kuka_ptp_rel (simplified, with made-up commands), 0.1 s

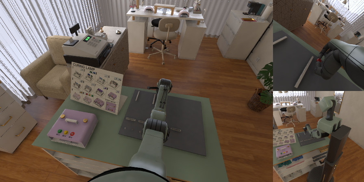R joints 26 45 47 4 -54 -6, 792 -308 26, 0 0 -100, 93 -36 0, 4, tips 22 38 128, 24 70 130, 8 54 76, -13 51 68. Torso joints 664. Base. Camera 110 -14 816, 69 -11 -72, -16 -99 0

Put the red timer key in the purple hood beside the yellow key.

PTP_REL {A1 -0.42, A2 -1.42, A3 4.69, A4 -0.11, A5 -3.16, A6 -0.19}
GRIP(0.0)
